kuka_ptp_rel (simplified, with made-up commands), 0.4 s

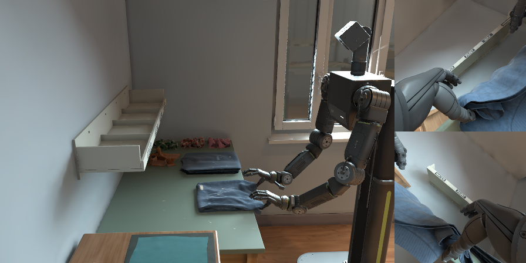R joints 2 3 -24 54 25 46 -17, 515 -104 35, 88 10 -47, 47 5 88, 81, tips 13 -11 103, 18 88 105, 3 89 105, -11 90 102, -23 85 87. L joints 14 14 -60 50 -113 -60 150, 518 104 29, 88 -9 -47, -47 5 -88, 67, tips 13 -1 104, 18 -79 105, 4 -83 105, -10 -81 102, -23 -78 91. Torso joints 831. Base. Camera 800 1571 867, -1 -95 -31, -100 2 -2

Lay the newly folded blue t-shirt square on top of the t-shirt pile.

L: PTP_REL {A1 0.22, A2 -1.01, A3 -0.64, A4 -2.82, A5 -0.63, A6 -1.31, A7 1.64}
L: GRIP(51.0)
L: SET_thumb({thumb_x 0.0, thumb_y -6.3, thumb_z 0.0})
L: SET_index({index_x -0.1, index_y 5.7, index_z -0.1})
L: SET_middle({middle_x 0.1, middle_y 5.7, middle_z 0.0})
L: SET_ring({ring_x 0.1, ring_y 7.2, ring_z 0.0})
L: SET_little({little_x 0.2, little_y 6.4, little_z -0.1})
